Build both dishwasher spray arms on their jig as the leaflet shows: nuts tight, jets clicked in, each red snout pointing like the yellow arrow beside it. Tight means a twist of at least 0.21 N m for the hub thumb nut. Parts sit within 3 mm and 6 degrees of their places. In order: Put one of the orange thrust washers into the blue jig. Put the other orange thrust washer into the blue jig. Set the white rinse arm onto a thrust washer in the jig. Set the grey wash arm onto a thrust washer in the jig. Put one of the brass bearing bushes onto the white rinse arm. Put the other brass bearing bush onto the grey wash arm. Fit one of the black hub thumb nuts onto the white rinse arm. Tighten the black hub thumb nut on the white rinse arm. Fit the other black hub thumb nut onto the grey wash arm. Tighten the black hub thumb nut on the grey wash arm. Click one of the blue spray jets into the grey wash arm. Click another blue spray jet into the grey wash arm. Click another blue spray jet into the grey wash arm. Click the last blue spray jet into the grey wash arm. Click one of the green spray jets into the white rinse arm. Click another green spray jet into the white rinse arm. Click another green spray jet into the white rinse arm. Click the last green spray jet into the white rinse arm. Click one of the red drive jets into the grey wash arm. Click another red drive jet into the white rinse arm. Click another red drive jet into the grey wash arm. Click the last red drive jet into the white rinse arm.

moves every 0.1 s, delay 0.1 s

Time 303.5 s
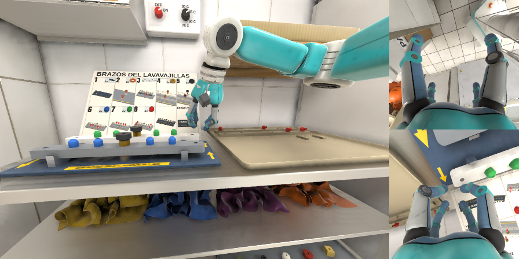C512 R514517349484589542446456572035t500476623i524500623m500524623r476500623e594478334 L403502225500600501583500557126t500573623i573500623m500427623r427500623e381454156 E466512

R530507531508496498500
R522506540508494496500
R516504547507493494500
R512503550504492493500
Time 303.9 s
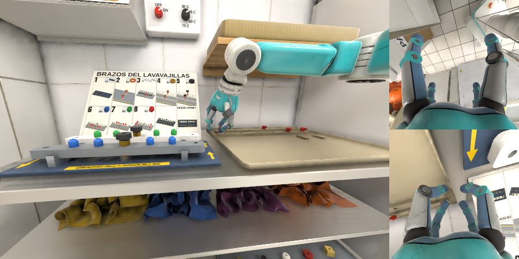C512 R523520362484585550439452563035t500476623i524500623m500524623r476500623e604476329 L403502225500600501583500557126t500573623i573500623m500427623r427500623e381454156 E466512

R511502551502492492500
R511501549498492491500
R513500545493494490500
R513500535490496491500
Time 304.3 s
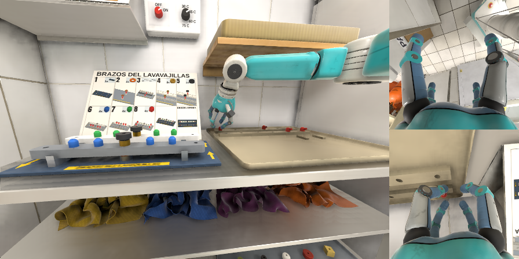C512 R530522387491589545425463556035t500476623i524500623m500524623r476500623e600477331 L403502225500600501583500557126t500573623i573500623m500427623r427500623e381454156 E466512

R512500522489497493500
R510499510492499495500
R505498503496500498500
R501498500
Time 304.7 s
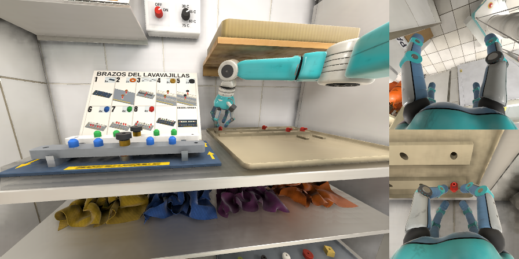C512 R534523393496594534422476558035t500476623i524500623m500524623r476500623e595478334 L403502225500600501583500557126t500573623i573500623m500427623r427500623e381454156 E466512

hold
hold
hold
R500500500494500499500
R500502501487500498500
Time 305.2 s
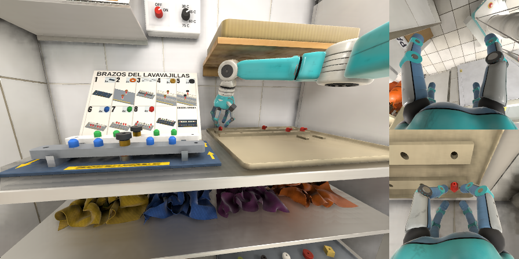C512 R533523393497595531422479558035t500476623i524500623m500524623r476500623e594478334 L403502225500600501583500556126t500573623i573500623m500427623r427500623e381454156 E466512

R500503501483500498500
R500504501483500499500
R500507500485500499500
R500508500488500499500
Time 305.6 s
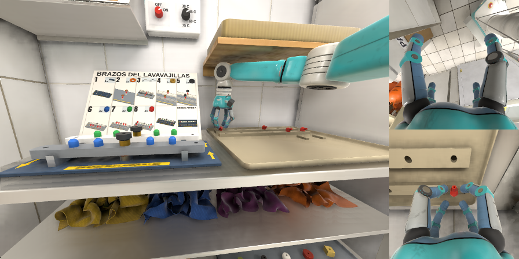C512 R533526393499600506421495562035t500476623i524500623m500524623r476500623e584480337 L403502225500600501583500556126t500573623i573500623m500427623r427500623e381454156 E466512

R500504500493500499500
R500500499
hold
Rt500504500i495500500m500496500r504500500
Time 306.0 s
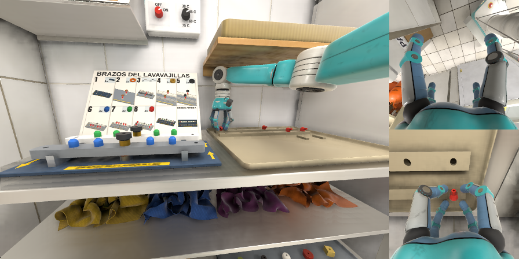C512 R533528393500600500421500562035t500476623i524500623m500524623r476500623e581480338 L403502225500600501583500557126t500573623i573500623m500427623r427500623e381454156 E466512

Rt500505500i494500500r505500500
Rt500505500i494500500m500495500r505500500
Rt500505500i494500500m500495500r505500500
Rt500505500i494500500m500495500r505500500
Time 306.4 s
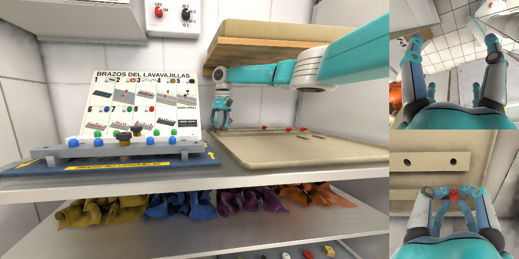C512 R533528393500600500421500562024t500482623i518500624m500519623r481500623e581480338 L403502225500600501582500557126t500573623i573500623m500427623r427500623e381454156 E466512

Rt500505500i494500500m500495500r505500500
Rt500505500i494500499m500495500r505500500
Rt500505500i493500499m500495500r506500500
Rt500500499i498500499m500495500r501500500
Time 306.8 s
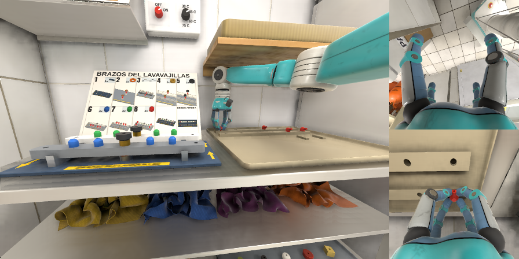C512 R533528393500600500421500562015t500487624i513500624m500515624r485500624e581480338 L403502225500600501583500557126t500573623i573500623m500427623r427500623e381454156 E466512

Rt500505497i491500496m500493496r508500496
Rt500511494i484500491m500486492r515500491
Rt500515492i479500487m500481488r521500487
hold
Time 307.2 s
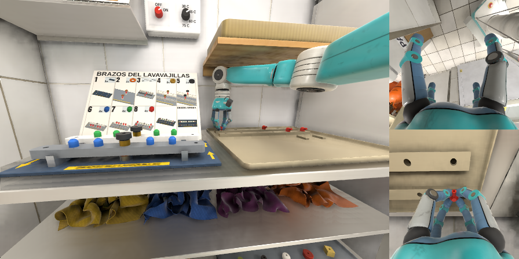C512 R533528393500600500421500562012t500488623i512500623m500513623r487500623e581480338 L403502225500600501583500557126t500573623i573500623m500427623r427500623e381454156 E466512

R501497500t500513493r519500489
R501492500
R500488499502500501500
R500490497509496503500
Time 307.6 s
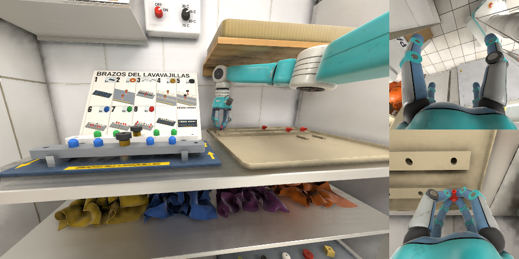C512 R533525393499600501421499562011t500488623i512500623m500513623r487500623e581479338 L403502225500600501583500557126t500573623i573500623m500427623r427500623e381454156 E466512

R501494495517491506500
R500496489523485506500e544494486
R497496482525480503500
R494496476523476497500
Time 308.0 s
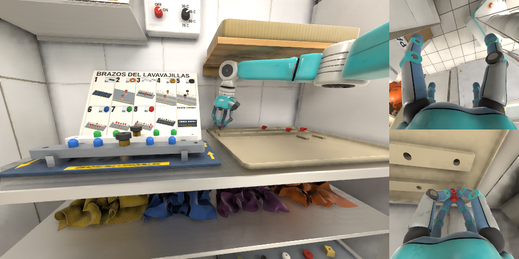C512 R532524389489595531411477540011t500488623i512500623m500513623r487500623e598477332 L403502225500600501583500557126t500573623i573500623m500427623r427500623e381454156 E466512

R493496473520474492500
R492496472516473488500
R491495471512472484500
R490495471508472482500
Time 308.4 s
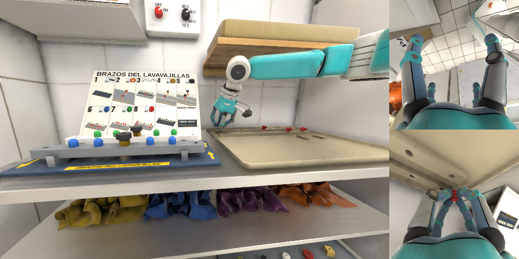C512 R529522378488586549401489495011t500488623i512500623m500513623r487500623e604475329 L403502225500600501582500557126t500573623i573500623m500427623r427500623e381454156 E466512

R490494472504471481500
R490494473501471481500
R489493473499471481500
R489492474497471482500
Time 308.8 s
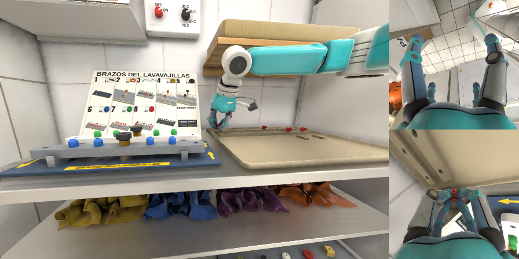C512 R524520366491588547413516453011t500488623i512500623m500513622r487500623e601473331 L403502225500600501583500556126t500573623i573500623m500427623r427500623e381454156 E466512

R490492475495471483500
R490492474495470484500
R489491474496469485500
R489491475496469486500
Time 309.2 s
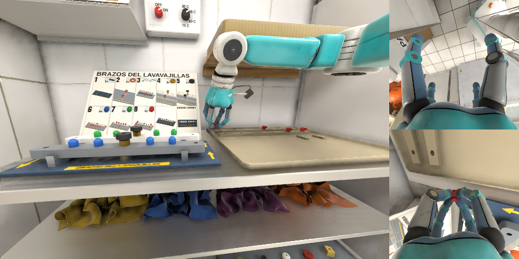C512 R520517354494593537449529419011t500488623i512500623m500513622r487500623e595471333 L403502225500600501583500557126t500573623i573500623m500427623r427500623e381454156 E466512

R489491475495469487500
R489492475494469488500e484492504
R489492476494469489500e484492504
R488491476494468490500e484498505
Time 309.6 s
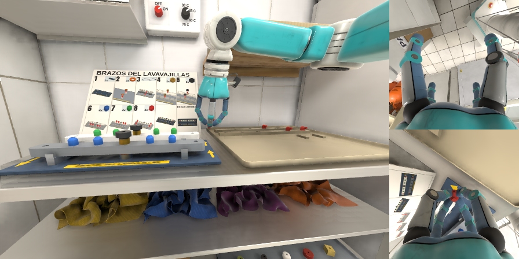C512 R515513344496596527498527404011t500488623i512500623m500513622r487500623e589467335 L403501225500600500583500557126t500573623i573500623m500427623r427500623e381454156 E466512

R487491476493468491500e481498505
R487494476492468492500
R487495477491468493500
R488497478490468494500
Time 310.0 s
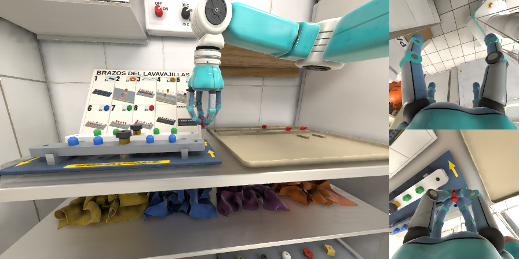C512 R509511333498599514547513412011t500488623i512500623m500513622r487500623e581467337 L403501225500600500583500556126t500573623i573500623m500427623r427500623e381454156 E466512

R489500478490469496500
R491502482492475498500
R494503487494483499500
R497501493497491499500
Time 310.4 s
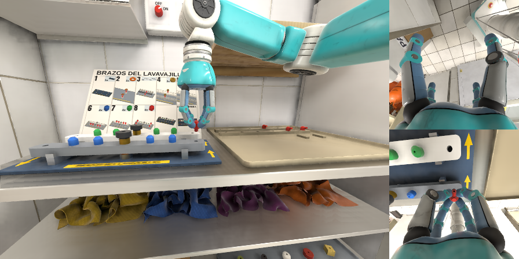C512 R505513325500600501576501435011t500488623i512500623m500513622r487500623e575470339 L403501225500600501583500557126t500573623i573500623m500427623r427500623e381454156 E466512

R500499497499497500500
Ri480499488m500483490r519499489
Ri480499488r519499489
R500499500i480499488r519499489
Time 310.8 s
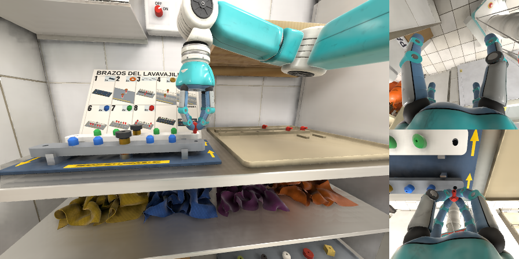C512 R505513324500600500578500437011t500488623i512500623m500513622r487500623e575470339 L403501225500600501583500557126t500573623i573500623m500427623r427500623e381454156 E466512

R501503500i480499488r519499489
R502507500500501500500i480499488r519499489
R502508500i480499488r519499489
R501508500499501501500i480498488r519498489
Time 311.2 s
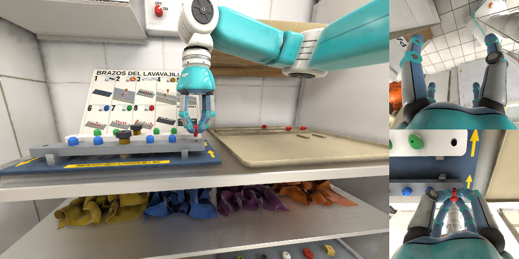C512 R505516325500600500577500437011t500488623i512500623m500513622r487500623e575472339 L403501225500600501583500557126t500573623i573500623m500427623r427500623e381454156 E466512

R501507500i480498488r519498489
R501506500i480498488r519498489
Ri480498488r519498489
Ri480498488r519498489
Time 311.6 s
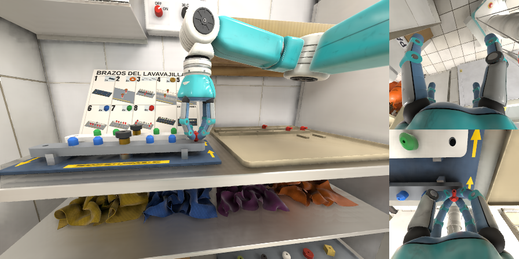C512 R505519325499600499577500436011t500488623i512500623m500513622r487500623e576474339 L403501225500600501583500557126t500573623i573500623m500427623r427500623e381454156 E466512

Ri480498488r519498489
Ri480498488r519498489
R501499499i480498488r519498489
R501502499i480498488r519498489
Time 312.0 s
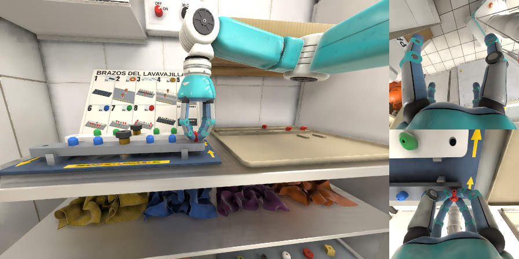C512 R505519325499600499577500436011t500488623i512500623m500513622r487500623e576474339 L403501225500600501583500557126t500573623i573500623m500427623r427500623e381454156 E466512

R501505500i480498488r519498489
R500505500i480498488r518498489
Rt500510495i485498492m500487493r514498492
R501501500t500503499i495499498m500495498r505499498
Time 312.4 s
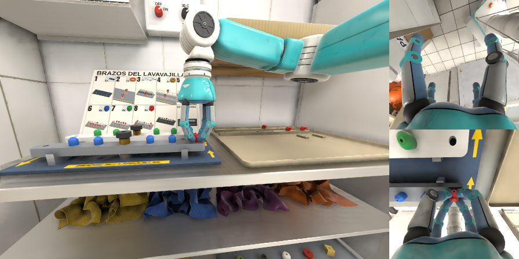C512 R505520325499600499577500436011t500488623i512500623m500513622r487500623e576474339 L403501225500600501583500557126t500573623i573500623m500427623r427500623e381454156 E466512

R501498500t500499500i501500500m500501500r499500500
R501497500t500499500r499500500
R500496500
R500495500
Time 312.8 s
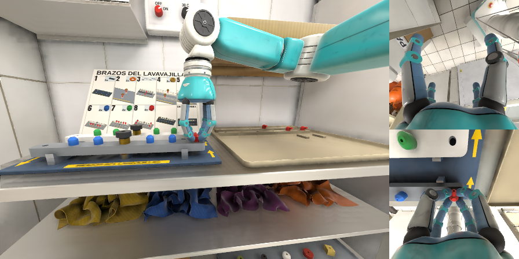C512 R505519325499600499577500436015t500486623i514500624m500514623r485500623e576474339 L403501225500600501583500556126t500573623i573500623m500427623r427500623e381454156 E466512

R501494500
Rt500501499
Rr502500499
hold
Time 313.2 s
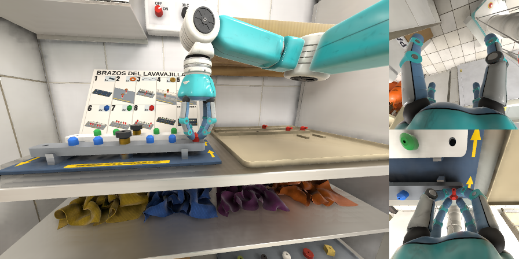C512 R505518325499600499577500436015t500486623i514500623m500514623r485500623e576473339 L403501225500600501583500557126t500573623i573500623m500427623r427500623e381454156 E466512

R500498499t500502499
R500497499t500497499i504500500m500504500r497500500
R501493499t500490499i512500499m500510500r490500500
R501488500501501501500t500489500i512500499
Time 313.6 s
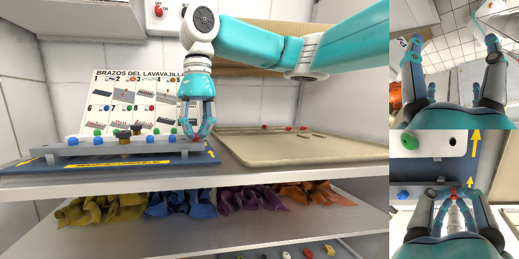C512 R505517325499600499577500436022t500482622i517500623m500517622r483500623e576473339 L403501225500600501583500557126t500573623i573500623m500427623r427500623e381454156 E466512

R503485502502504504500t500493501i508500500r493500500
R506486506504508508500i503500501m500503501
R511493515509514511500
R516500523513518512500
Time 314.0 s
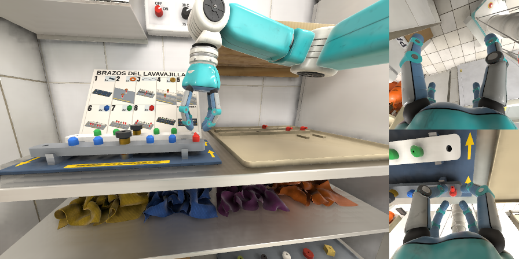C512 R507513328489599507568513428035t500475623i525500623m500524623r476500623e584470337 L403501225500600501583500557126t500573623i573500623m500427623r427500623e381454156 E466512

R521506530515522512500
R522510535515526513500
R521510535512528513500
R520509534508528513500
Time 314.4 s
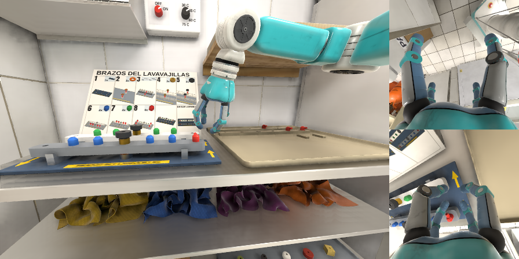C512 R516517344479592534532539414035t500475623i525500623m500524623r476500623e600471331 L403501225500600501583500557126t500573623i573500623m500427623r427500623e381454156 E466512

R517506532505529513500e519499490
R515503530502530513500e513499493
R513501528500531514500e509500495
R512501527498530514500
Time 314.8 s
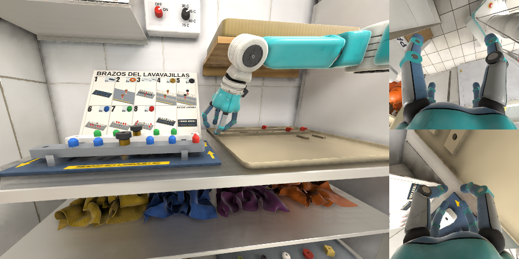C512 R522520356479586546489545411035t500475623i525500624m500524623r476500623e605471328 L403502225500600501582500557126t500573623i573500623m500427623r427500623e381454156 E466512

R511500526497530515500
R510499526496530515500
R509498526495530515500
R508498525494529516500
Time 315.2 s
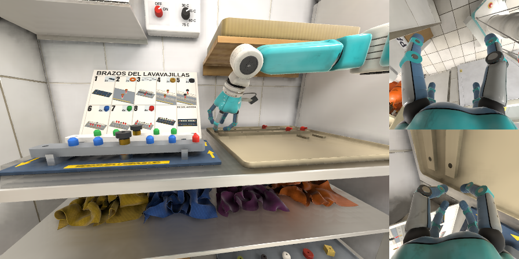C512 R527520370484585551437530429035t500475623i525500624m500524623r476500623e607472327 L403501225500600501583500557126t500573623i573500623m500427623r427500623e381454156 E466512

R508499525494529517500
R508500526494529517500
R508500527493529517500
R509500527492529517500
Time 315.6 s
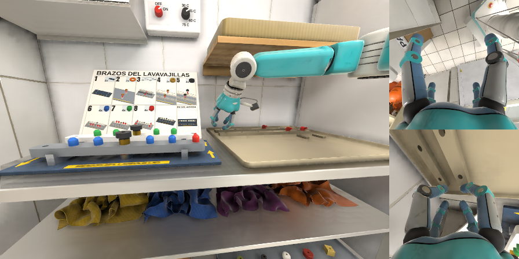C512 R531521381484585549407504463035t500475623i525500624m500524623r476500623e607475328 L403501225500600501583500557126t500573623i573500623m500427623r427500623e381454156 E466512

R511500527492529517500
R513500526492528517500
R518500526491528518500
R525500524490528517500
